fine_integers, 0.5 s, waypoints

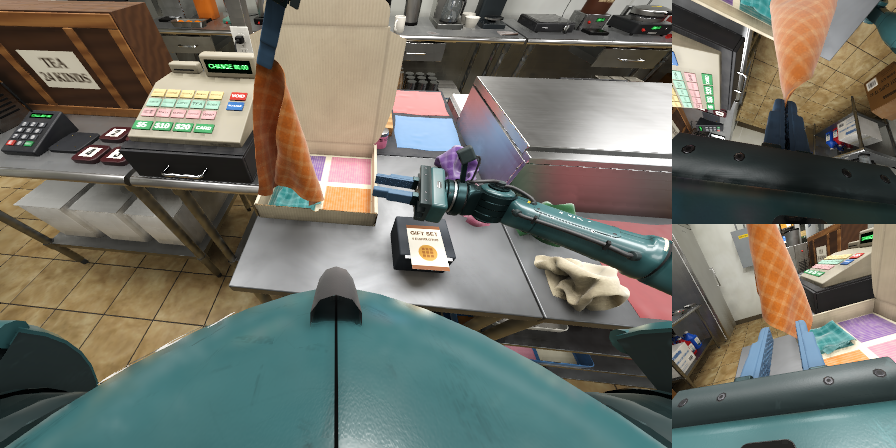R 445 -89 186, 24 97 0, 97 -24 -1, 28. L 482 98 394, 1 43 -90, -100 -8 -5, 2. Base. Head 0 52. Camera 104 0 495, 62 0 -79, 0 -100 0
44462,-8904,18625,-13888,-10822,-13797,2835,48243,9756,39356,-20510,18692,4196,186,0,0,0,6,9078

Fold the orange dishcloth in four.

44475,-8877,18643,-13888,-10821,-13796,2835,47456,9552,39077,-23960,16591,4133,40,-19,-1,0,-23,9061
